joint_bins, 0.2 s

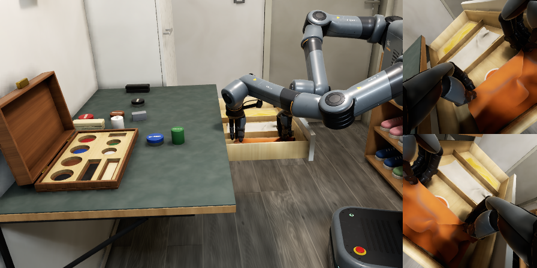R joints 100 18 -105 100 87 -84 169, 475 58 718, -3 15 -99, 37 -92 -15, 0, tips 20 40 123, 24 56 125, 6 54 123, -14 60 121. L joints 55 33 -45 72 81 -75 -46, 641 98 719, -4 14 -99, -13 98 14, 0, tips 20 -40 123, 24 -56 124, 6 -54 123, -14 -59 121. Torso joints 505. Base. Camera 470 1317 1296, 24 -88 -41, -97 -24 -4

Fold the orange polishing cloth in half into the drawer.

131 117 127 119 133 115 127 0 128 128 128 128 128 128 128 128 128 128 128 128 121 132 135 135 134 134 123 0 128 128 128 128 128 128 128 128 128 128 128 128 128 128 128 128
